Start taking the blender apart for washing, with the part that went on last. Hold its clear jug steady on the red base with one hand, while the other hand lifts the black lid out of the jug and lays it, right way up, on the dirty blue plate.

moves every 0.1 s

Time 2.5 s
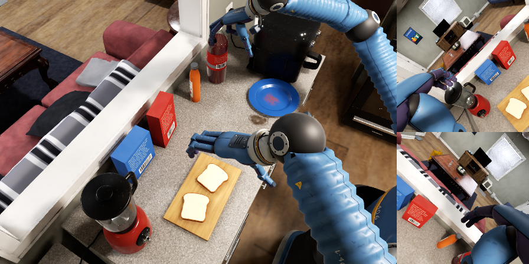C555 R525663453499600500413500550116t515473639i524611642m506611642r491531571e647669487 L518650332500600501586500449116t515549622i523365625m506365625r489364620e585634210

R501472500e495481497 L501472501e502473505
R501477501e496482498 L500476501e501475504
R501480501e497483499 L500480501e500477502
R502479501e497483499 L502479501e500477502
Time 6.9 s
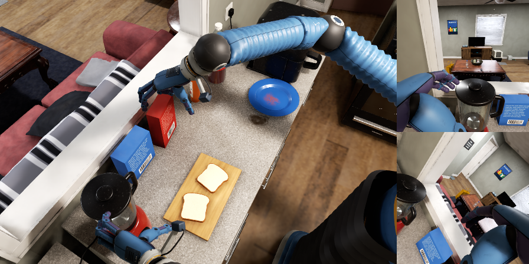C555 R474669387489599500401489508116t515475640i524609642m506609642r491531571e603654456 L459692313499569572599511491116t515544628i523372631m506372631r489371627e567642183

R472521461501492502500 L468546488514493498500e482528501
R474519464501493503500 L471542489513494498500e482522505
R480514472500495503500 L478533491510495498500
R486510479500496502500 L484525495508496499500e486505510
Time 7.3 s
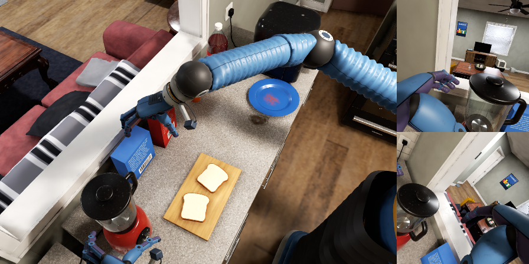C555 R463677373487599499401487499116t515475640i524609642m506609642r491531571e594659445 L447708309495557582600508500116t515544628i523372631m506372631r489371627e561651184

R489508482500497502500 L487520498507497499500e487485520
R486510480500497502500e484506473 L487524500508496499500e482463538
R480514473500496501500e484496463 L482534503511494499500e472471546
R474516466500496501500e482488452 L482545510514493497500e465506536
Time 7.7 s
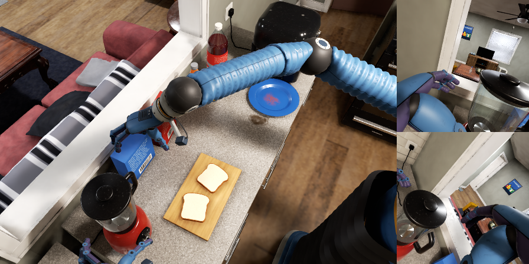C555 R456682364486599499401486493116t515475640i524609642m506609642r491531571e589659435 L439720310491545589600506507116t515544628i523372631m506372631r489371627e554639197

R470518459500497501500e479497445 L486546515515493497500e465525527
R470518457500498502500 L492539518513493498500e468525526
R474516461500498502500 L497528518510495498500e474519524
R480512470500498502500 L501517517507496499500e480514520
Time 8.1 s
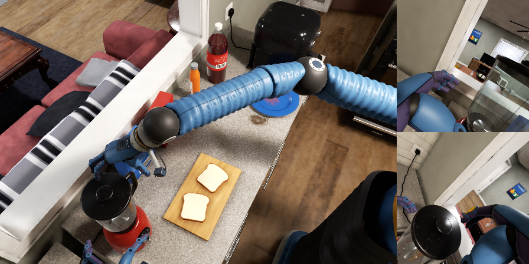C555 R443690346485599498402485490116t515475640i524609642m506609642r491531571e582660415 L434735316485530594599500516116t515544628i523372631m506372631r489371627e542647207

R486508478 L503506512504498500500e488510511
R491505485500499501500 L504499506
R496502492
hold
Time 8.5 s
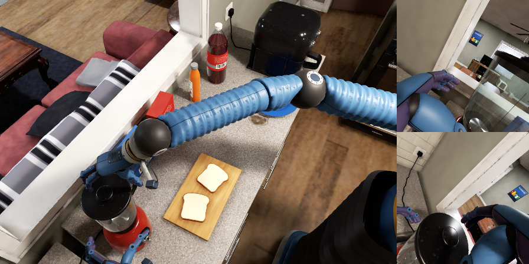C555 R439693341484599498402484488116t515475640i524609642m506609642r491531571e579663404 L435736319484528595599500517116t515544628i523372631m506372631r489371627e540648209

hold
R502498500 L501498500
L502498501
hold
hold
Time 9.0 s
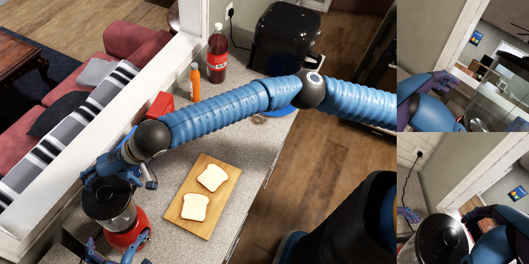C555 R439693341484599498402484488116t515475640i524609642m506609642r491531571e579663404 L435736318483528595599500517116t515544628i523372631m506372631r489371627e540648209

R504496501 L502497500
R505496501
R504496501
hold
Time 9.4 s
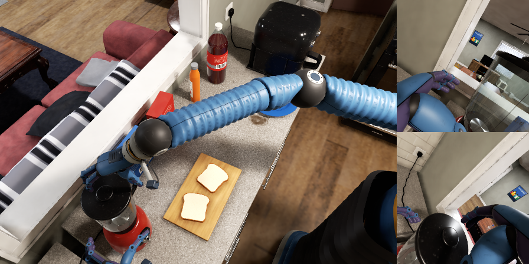C555 R439692341484599498402484488116t515475640i524609642m506609642r491531571e579662405 L435736318484528595599500517116t515544628i523372631m506372631r489371627e540648209

L502498501
hold
Lt500501499i500501500m500501500
R502500500t500501500 L501498504t500498502i500504503m500505503r500504503
R499503499t500505502i500498501m500497501r500500499 L499500509t500494505i500505504m500505504r500505504
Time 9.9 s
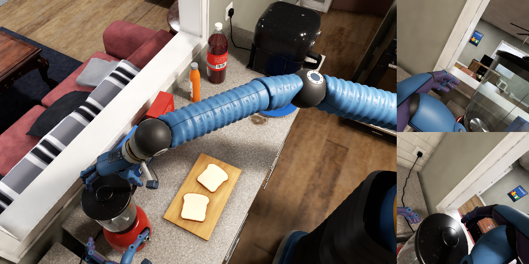C555 R439692341484599498402484488116t515475640i524609642m506609642r491531571e579662405 L434736319484528595599500517116t515544628i523373632m506373632r489372627e540648210

R496507497t500501500i500499500m500498500 L497501514t500490507m500505504r500505504
R494510497i500498500 L496502518500500499500t500497503i500505504m500505504r500505504
R495511497 L497501522t500498501i500505503m500505503r500505503
R498511499t500499500r500500501 L498499524
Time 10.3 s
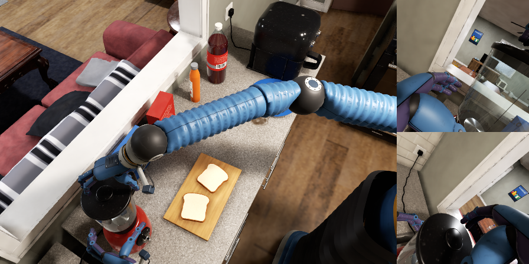C555 R436697340484599498402484488115t515477640i524607643m506607642r491531570e578665400 L432738326484528595599499517116t515537633i523380637m506380637r490379633e535648217

R501510499 L499498523t500498501m500502501
R503508501 L499498520t500499501
R503505500 L500499515
R503503500 L501498509t500499500
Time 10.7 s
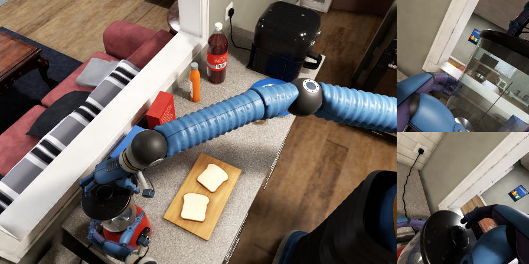C555 R436701339484599498402484488116t515476640i524607643m506607642r491531571e577667401 L431738334484528595599499517116t515536634i523382638m506382638r490381633e532646224

L501498505
R503499500 Lt499500500i500502501m500501500
Lt500495503i500505502m500503501
L502497501t500499500i500500501m500499500
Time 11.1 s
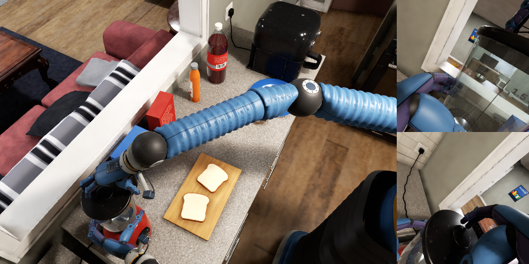C555 R436702339484599498402484488116t515476640i524607643m506607642r491531571e577668401 L431739335484528595599499517116t515534635i523384639m506383638r490381633e532646226

Li500498500m500499500
Li500497499
hold
L503497501
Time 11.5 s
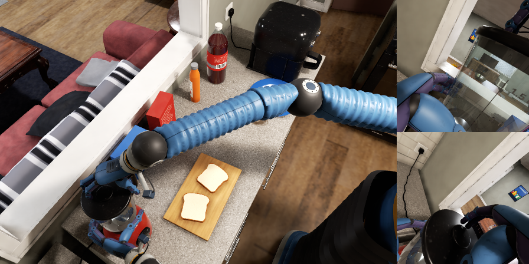C555 R436702339484599498402484488116t515476640i524607643m506607642r491531571e577668401 L431738335484528595599499517116t515533635i523382639m506382638r490381633e531646226

L504495501t500501500
hold
hold
hold
R502498501t500501501m500499500 Lt500499501i500503501m500502501r500501501
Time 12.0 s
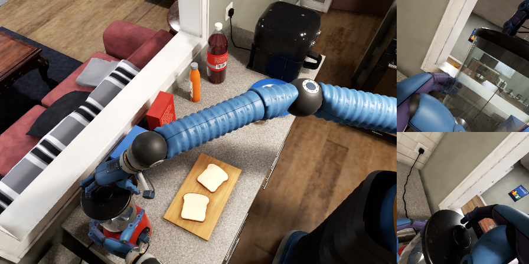C555 R436702339484599498402484488116t515476640i524607643m506607642r491531571e577668401 L431738335484528595599499517116t515534635i523382638m506382638r490381633e532645226

Rt500504501i500496500m500495500 Lt500495503i500506503m500505503r500505503
Lt500496502m500505503
Rt500506501i500496500m500495500 Lt500494503i500499500m500505503r500505503
Rt500505500i500496500m500495500 Lt500494503i500499499m500501500r500505502
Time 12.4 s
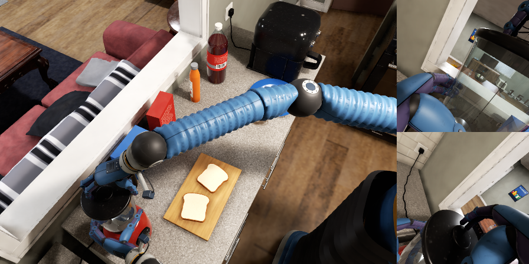C555 R436702339484599498402484488104t515482641i524603642m506601642r491531571e577668401 L431738335484528595599499517116t515529638i523384640m506386642r490387637e532645226

Rt500505500i500496500m500495500 Lr500505501
Rt500504500i500496500m500495500 Lt500496501r500505500
Rt500503503i500496500m500495500 Lt500498501r500505500
Rt500500501i500496500m501500500 Lr500500501
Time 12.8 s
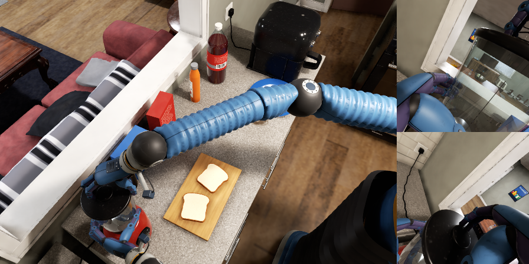C555 R436702339484599498402484488097t515485643i524597642m506597642r491531571e577668401 L431738335484528595599499517116t515524640i523384639m506386641r490391637e532645226

Rt500498499i500496500m500501500 Lt500501500r500499500
Rt500502500i500501500m500499500 Lt500492503i500502501
Rt500512503i500497500m500495500r500501498 Lt500484505i500507502m500504501r500501500
Rt500521505i499493500m500491499r500500496 Lt500476506i499511503m500506501r500503501
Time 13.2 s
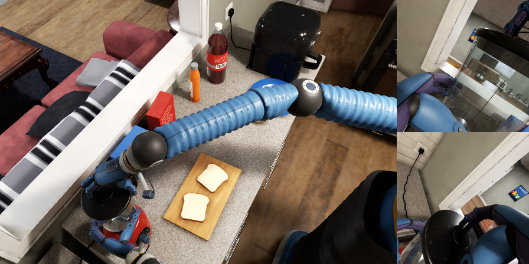C555 R436702339484599498402484488095t515487643i524597642m506597642r491532570e577668401 L431738335484528595599499517116t515521641i523384640m506385641r489389637e532645226

Rt500525505i499489500m500488499 Lt500481505m500507501r500504501
R502497501r500501496 Lm500508501
R502494501i499489500r500501496 Li500512503m500509501r500505501
R503490501t501522504 Lt501483504
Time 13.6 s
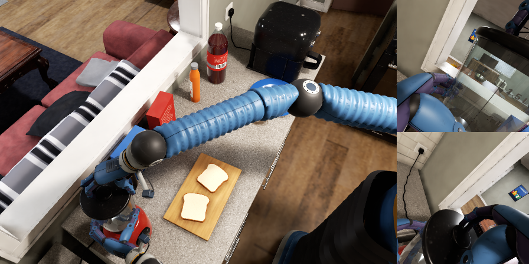C555 R436701339484599498402484488094t514488644i524596642m506597642r491532564e577668400 L431738335484528595599499517116t515519641i523385640m506386641r489390638e532646226

R503485500r500501497 Lt501481504i500513502
R505482502r500501497
R507480503
R510481506t502522504r500501497
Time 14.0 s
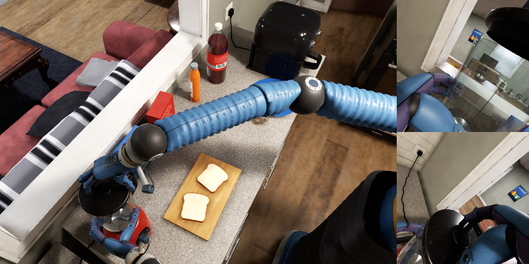C555 R437694340484599498402484488094t514488644i524596642m506597642r491533561e578664401 L431738335484528595599499517116t515519641i523385640m506387641r489391638e532645226

R512484506
R511489506
Rr500502498
hold
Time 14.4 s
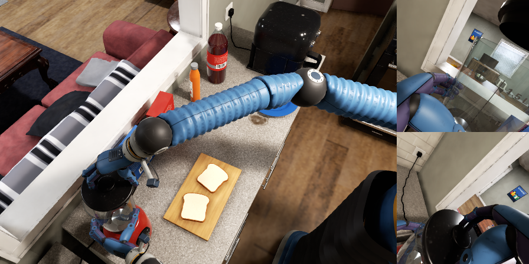C555 R439691342484599498402484488094t515488644i524597642m506597642r491535558e579662405 L431738335484528595599500517116t515519641i523385640m506386641r489391638e532645226

hold
hold
hold
R502498501
hold
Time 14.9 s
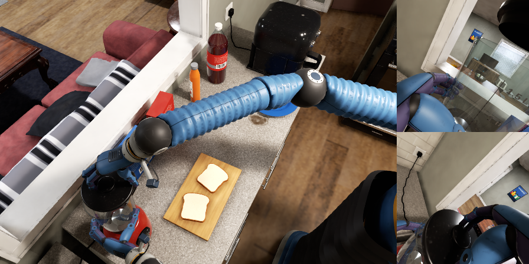C555 R439692341484599498402484488094t515488644i524597642m506597642r491536558e579662405 L431738335484528595599499517116t515519641i523385640m506386641r489391638e532645226

hold
Rt501520504
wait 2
R511498507500502500500
R520498515500503500500
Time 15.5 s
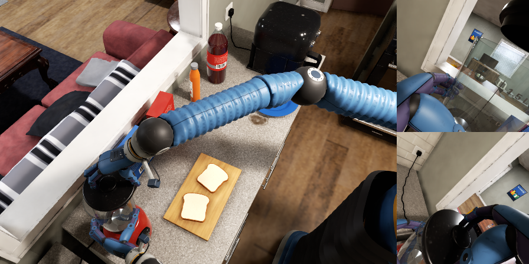C555 R441692343484599499402484490094t515487643i524596642m506597642r491536558e580662407 L431738335484528595599499517116t515519641i523386640m506387641r489391638e532645226

R528497524499504501500
R534497527499505500500
R540497532500506500500
R544497534500507500500
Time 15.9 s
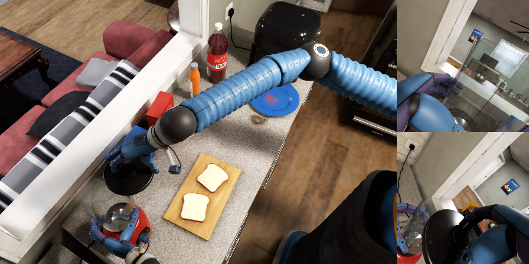C555 R455692355483599500402483498094t515487643i524596642m506597642r491536558e587657427 L431738335484528595599500517116t515519641i523385640m506387641r489391638e532645226

R546498536500507499500
R547498536500507499500 Lt501482504i499513503m500509501r501504500
R547498537500507499500
R546499537500508499500 L502497500
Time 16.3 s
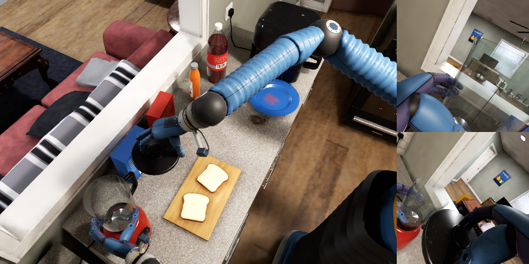C555 R474692370483599501402483508094t515487643i524596642m506597642r491536558e599652448 L431738335484528595599500517116t515519641i523385640m506387641r490391637e532646225

R545502538500508499500
R544504538500508499500
R543508539500507499500
R542512539500507499500
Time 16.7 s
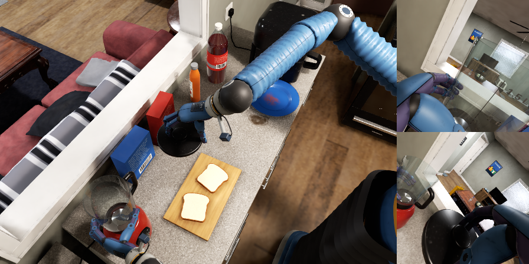C555 R491695386483599503403483519094t515487644i524596642m506597642r491536558e612650465 L431738335484528595599499517116t515519641i523385640m506387641r490391637e532646225

R540516539500508499500 L502498501
R539518540500508499500
R537519540500507499500 Lt502483504
R537520540500507499500t501519504
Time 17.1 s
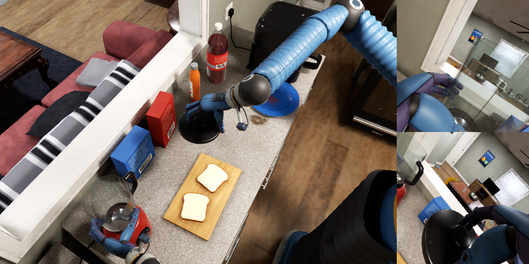C555 R506704403484599504406483529094t515487644i524596642m506597642r491536558e625653480 L431738335484528595599500517116t515519641i523385640m506387641r490391637e532646225

R536521539500508499500
R536522539500508499500 L502497500
R536521540500508500500
R537521540500507500500
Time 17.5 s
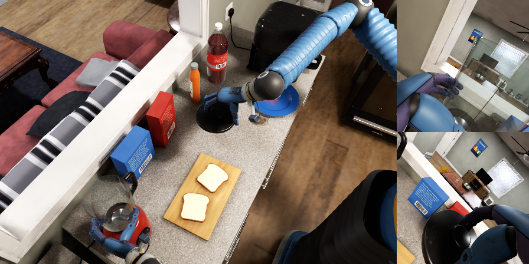C555 R520713419484599506410483540094t515487643i524596642m506596642r491536558e639658491 L431738335484528595599500517116t515519641i523386640m506387641r490391637e532646225

R537521540500507499500
R537521539500508499500
R537521539500508500500e536511519
R536521539500507500500e536512517
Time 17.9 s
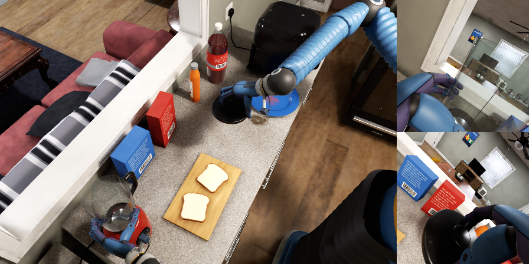C555 R535723436485599507414484549094t515487643i524596642m506596642r491536558e655663501 L431738335484528595599500517116t515519641i523386640m506387641r490391637e532646225

R536521539500507500500
R537522539501508499500
R537521540501508499500
R536521539500507500500
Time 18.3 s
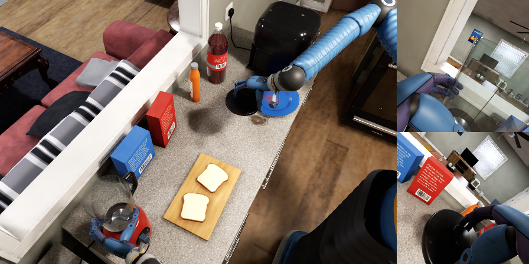C555 R549733452487599509420484558094t515487643i524596642m506596642r491536558e672670508 L431738335484528595599500517116t515519641i523386640m506387641r490391637e532647225

R536522539500507500500e541516511
R536521540500508500500e541514509
R536521539500508500500e540515507 Lt501484504r500504501
R537521539500508499500e541516506
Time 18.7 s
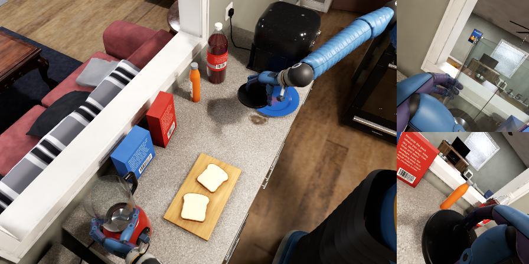C555 R564742469488599510427484566094t515487643i524596642m506596642r491536558e691676513 L431738335484528595599500517116t515519641i523386640m506387641r489391638e532647225

R537522539500507499500e541517504
R536523540500507500500e541516502
R535524539500507500500
R534526538501507500500
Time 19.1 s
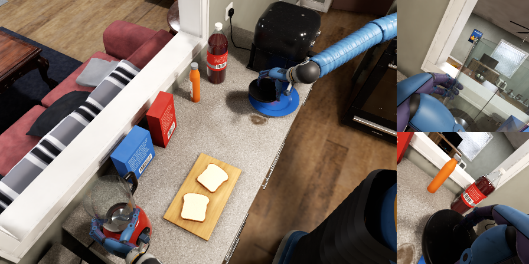C555 R578753485489599511434485574094t515487643i524596642m506596642r491536558e709683514 L431738335484528595599500517116t515520641i523386640m506387641r489391638e532647225

R532529537501506500500
R530532535500506500500
R527534532500505500500
R524534529500504500500
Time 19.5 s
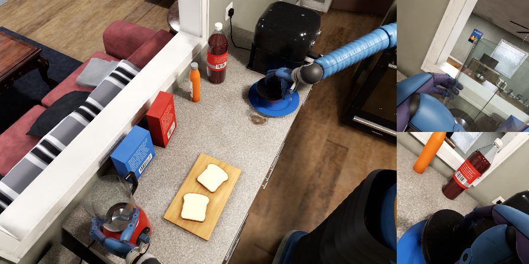C555 R589767500490599512440484578094t515487643i524596642m506596642r491536558e724690513 L431738335484528595599500517116t515520641i523386640m506387641r489391638e532647225

R520531525e516508497
R516526520501502500500e510506499
R511519514e505504499
R508513510500501500500
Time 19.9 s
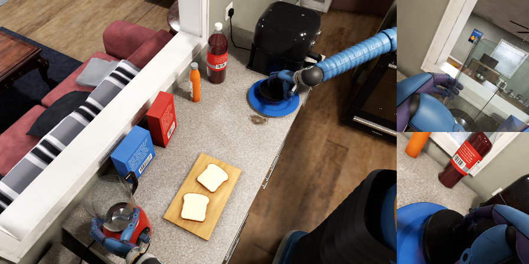C555 R595777508491599513442484580094t515487643i524596642m506596642r491536558e729693512 L431738335484528595599500517116t515520641i523386640m506387641r489391638e532647225

R505506505
hold
R501498499
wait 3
L501498500
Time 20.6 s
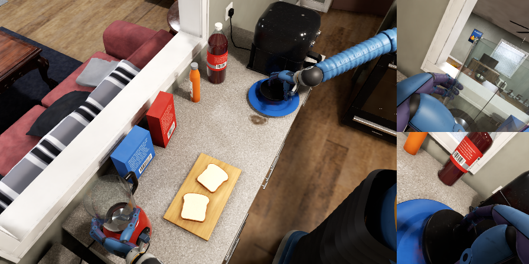C555 R596779508491599512442485580094t515487643i524596642m506596642r491536558e730693512 L431738335484528595599500517116t515520641i523386640m506387641r489391638e532647225

R500498498
R499498498
hold
hold
hold
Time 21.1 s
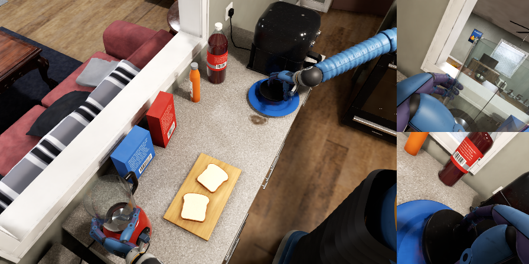C555 R595779508491599512442485580094t515487643i524596642m506596642r491536558e730693512 L431738335484528595599500517116t515520641i523386640m506387641r489391638e532647225

R501502497
R501506494501501501500i499488501m500488500
R501510494
R501512495
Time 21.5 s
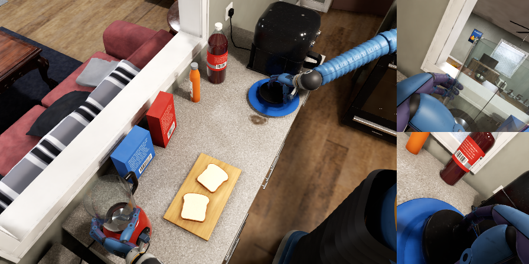C555 R595782506490599513443484580094t515487643i524596643m506596643r491536558e728694512 L431738335484528595599500517116t515520641i523386640m506387641r489391638e532647225

R500511498
R500509499
R501506499
R501503499
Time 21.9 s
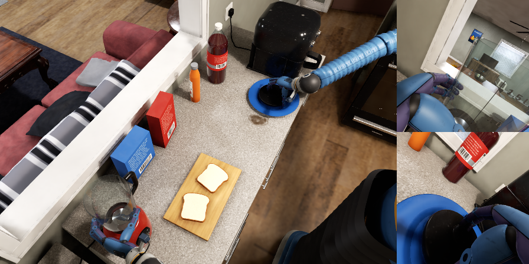C555 R595786506490599513443484580094t515487643i524596643m506596643r491536558e727695512 L431738335484528595599500517116t515520641i523386640m506387641r489391638e532647225

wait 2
Rt500509502i499494500m500494500
Rt501500500i500499500m500499500
Rt500500499i500501500m500501500
Rt500498498
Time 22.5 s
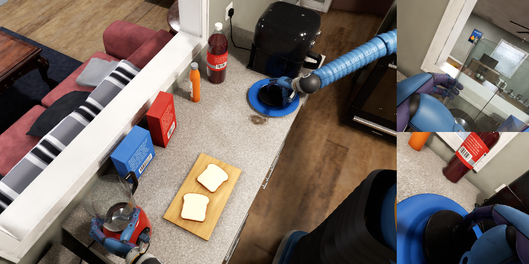C555 R595786506490599513443484580097t515485643i524597643m506597643r491536558e727696512 L431738335484528595599500517116t515520641i523386640m506387641r489391638e531647225

Ri500501500m500501500
R501499500t500500498i500502500m500502500
Rt500497499i500505500m500506500r500500501
Rt500496500i500505500m500506500r500498506
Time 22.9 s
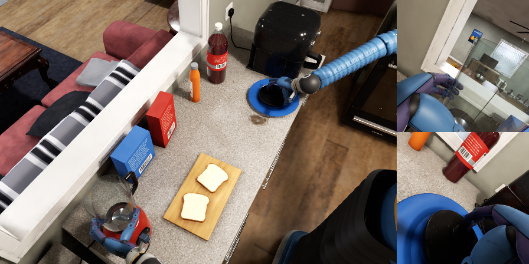C555 R595787506490599513443483580100t515484641i524600643m506600643r491536558e727696512 L431738335484528595599500517116t515520641i523386640m506387641r489391638e531647225

Rt500497501
Rt500499500i500500499m500500499r500498507
Rr500498506
Rm500498500r500498506
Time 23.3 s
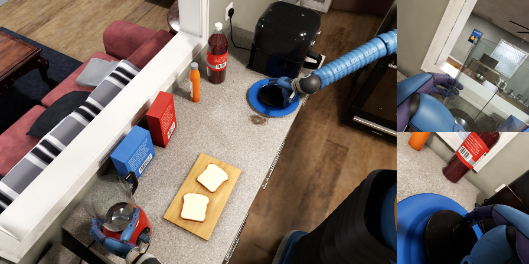C555 R595787506490599513443484580106t515481641i524602642m506603642r491533566e727696512 L431738335484528595599500517116t515520641i523386640m506387641r489391638e531647225

hold
hold
R501495499t500498500i500503500m500503500 Lt501492502i500506501m499504500r500502500
R501491499t500495499i500506500m500506499 Lt499500500i500500501m500500501r500500501
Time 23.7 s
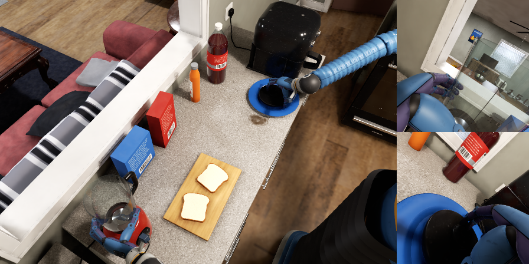C555 R595786506490599513443484580107t515480641i524602642m506602643r491532570e727696512 L431738335484528595599500517116t515520641i523386640m506387641r489391638e531647225

R501486499t500493498i500508500m500509500 Lt500501500i500499500m500499500r500499500
R502482499i500506500 L502498499i500499499m500499499r500499500
R503477498 L502498496t501499501m500499499r500499500
R504473497 L502498493t501499501i500499499m500499499r500499500
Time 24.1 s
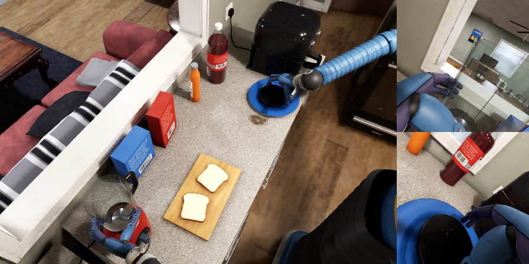C555 R595780506490599513443484580116t515474639i524611642m506611643r491532570e729694512 L431738335484528595599500517116t514523640i523384639m506385641r489390638e532647224

R506468493e507491498 L503497486t501503499i500495497m500496497r500495498e500503498
R509466488e509490498 L504497479t500512494i500491494m500492495r500492495e506503486
R511464484 L506496472t500516492i500489492m500490493r501491494
R513465482 L507494466t500515491i500488491m500489492r501489493
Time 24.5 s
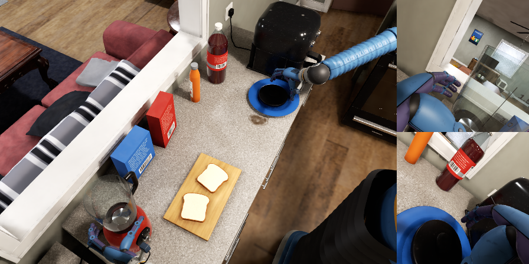C555 R598767502490599513443483580116t515474639i524611642m506611643r491532570e734691511 L433737327484528595599499517116t515534635i523376633m506378636r489382633e535648217

R513467481 L507490461t500512492i500490492m500490492r500488492
R512471483 L507488458t500509493m500491492r500491493
R510474486 L507487462t500506495m500495496r500493495e521510464
R509478488 L507488468i500499499m500499499e519509470
